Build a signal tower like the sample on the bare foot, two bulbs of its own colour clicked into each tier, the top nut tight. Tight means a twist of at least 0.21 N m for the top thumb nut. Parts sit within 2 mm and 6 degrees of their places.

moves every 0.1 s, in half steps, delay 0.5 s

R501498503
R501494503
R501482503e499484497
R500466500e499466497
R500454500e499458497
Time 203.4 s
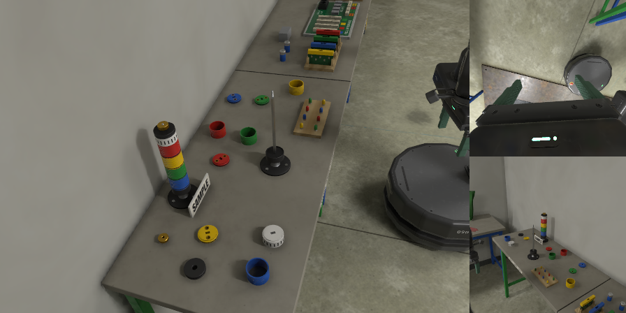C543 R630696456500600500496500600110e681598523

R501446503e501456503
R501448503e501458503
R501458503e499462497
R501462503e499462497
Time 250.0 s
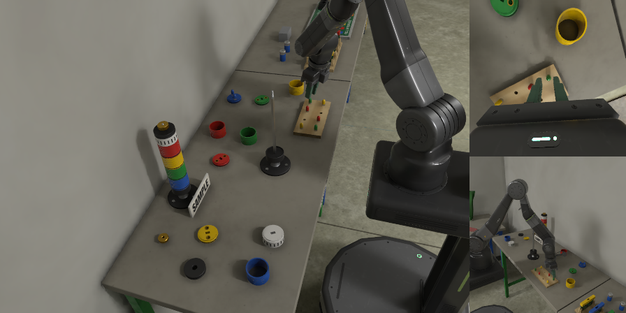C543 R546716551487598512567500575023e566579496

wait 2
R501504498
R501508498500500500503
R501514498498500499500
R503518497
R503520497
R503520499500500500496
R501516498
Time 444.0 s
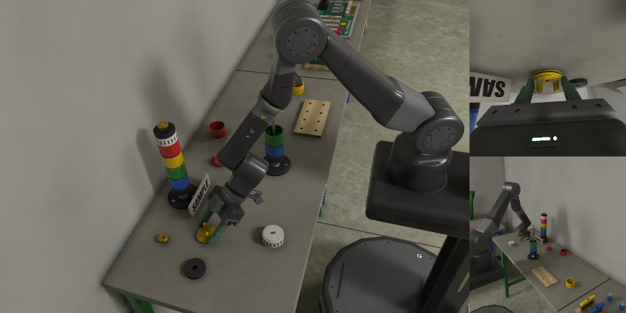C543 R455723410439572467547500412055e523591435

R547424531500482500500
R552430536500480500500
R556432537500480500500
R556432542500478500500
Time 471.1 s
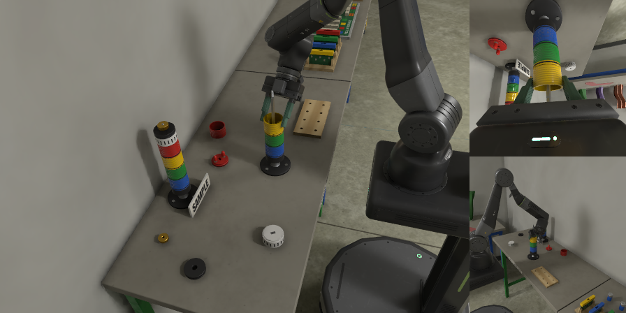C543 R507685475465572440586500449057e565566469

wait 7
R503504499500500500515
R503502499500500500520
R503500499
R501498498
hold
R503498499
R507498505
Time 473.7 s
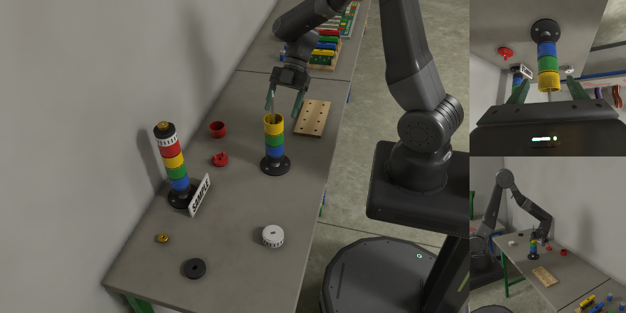C543 R514683486464571440586500449077e568567474

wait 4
R495500507500498500500
R488500517500496500500
R473502527500494500500
R459504534500492500500
R443510532500490500500
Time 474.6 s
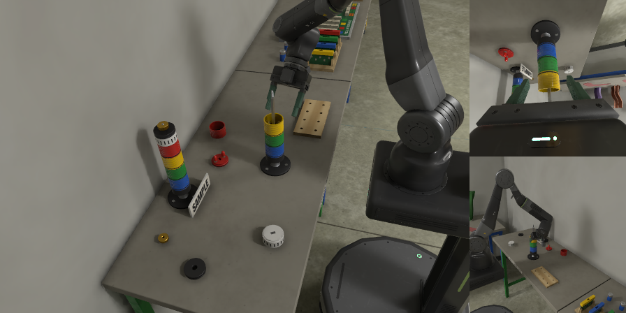C543 R514683486464571440586500450077e568567474

R434516521500488500500
R429524513502488501500
R431528509502488501500
R432532501500488500500
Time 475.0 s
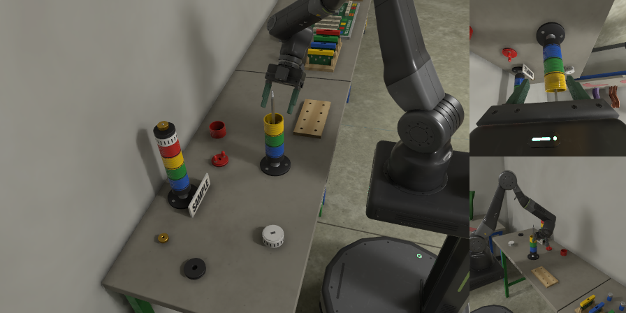C543 R507684493468571438589500454077e563571478

R434534491500488500500
R436538481502488501500
R439540474502488501500
R443544471499488502500
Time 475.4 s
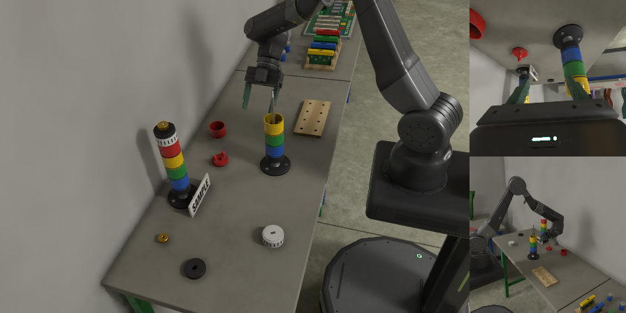C543 R491690497475572435593500463077e551580483

R447548472499490502500
R453554473500492500500
R458558471502492501500
R466558472502494501500
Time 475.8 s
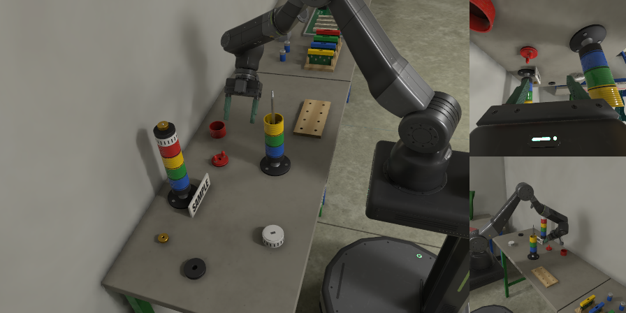C543 R478698493481572433596500472077e538590484

R474552475500496500500
R483538484
R492524488
R498510495501498503500
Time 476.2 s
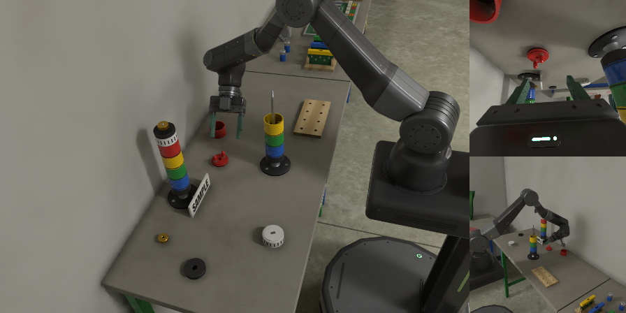C543 R467710487486572432598500479077e527601484

hold
R503498499500500500500
hold
hold
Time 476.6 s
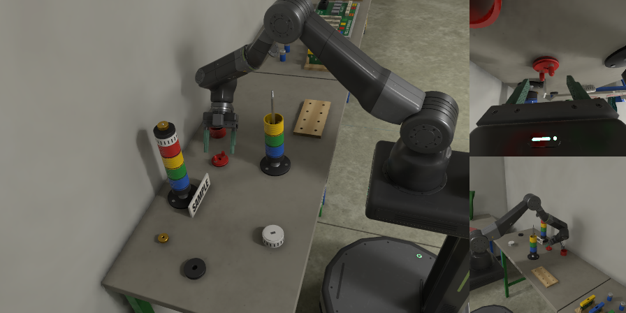C543 R463719483487572432598499481077e521608483

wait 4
R501502498500500500503
R500504500500500500496
R501508498
R501510498500500500495
R501514498
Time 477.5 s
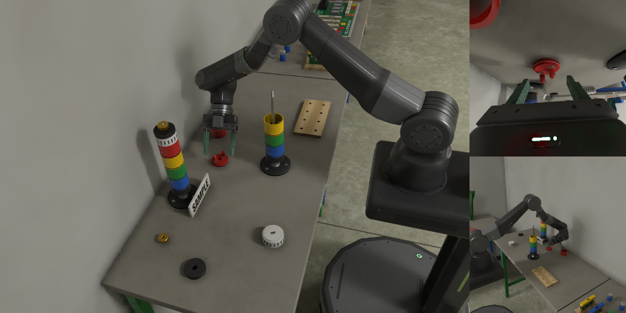C543 R463719483487572432598500482077e521608483

R503516499
R503516499
R503512499500500500497
R500508500
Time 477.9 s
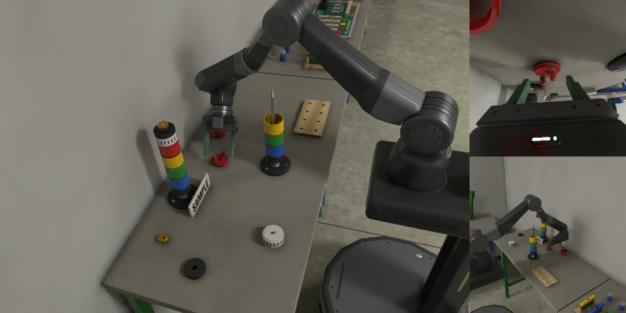C543 R462721483487572431598500482072e520610483

R500504500
hold
R501500498502500501482
hold
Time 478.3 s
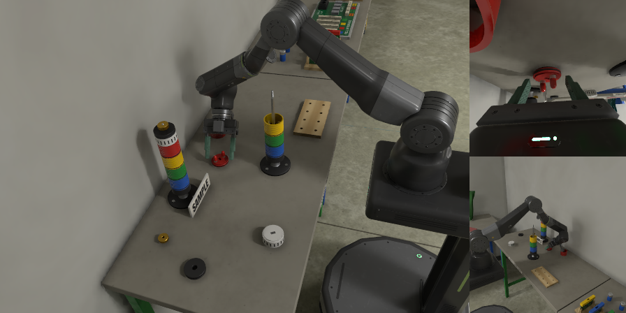C543 R463725483488572431598500482069e519612484

hold
hold
R502498501500502500490
R502498501500502500490
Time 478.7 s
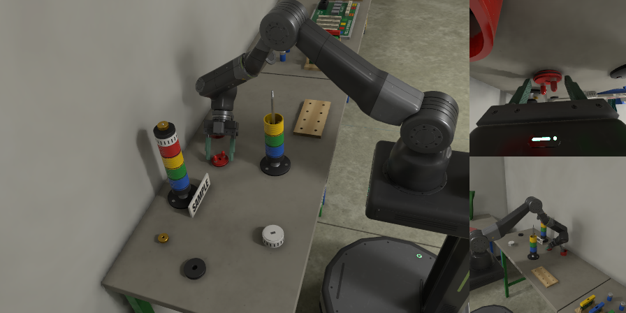C543 R462726483488572432598500482056e519613484

R503498499500500500490
hold
R501498498
hold
hold
